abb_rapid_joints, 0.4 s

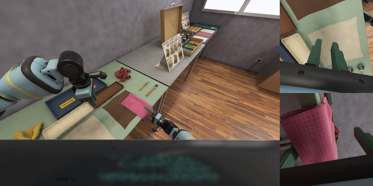R joints 18 16 -37 67 -28 32 -47, 464 -44 795, 63 78 0, 0 0 100, 110. L joints 80 51 -67 121 85 -104 -7, 373 232 1055, 0 1 -100, -96 -27 0, 21. Torso joints 514. Base. Head 0 49. Camera 95 0 1436, 66 0 -75, 0 -100 0
T_ROB_R: MoveAbsJ [18.5,15.8,-37.3,67.3,-28.0,32.0,-46.7], vmax, fine, tool0;
T_ROB_R: g_MoveTo 110.0;
T_ROB_L: MoveAbsJ [80.3,51.4,-67.0,121.5,84.6,-103.6,-7.4], vmax, fine, tool0;
T_ROB_L: g_MoveTo 21.1;
Set_torso [514.0];
Set_base [0.0,0.0,0.0];
Set_head [0.1,48.7];

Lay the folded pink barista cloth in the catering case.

T_ROB_R: MoveAbsJ [17.4,17.0,-37.2,69.7,-28.0,31.3,-46.2], vmax, fine, tool0;
Set_base [0.2,0.0,0.0];
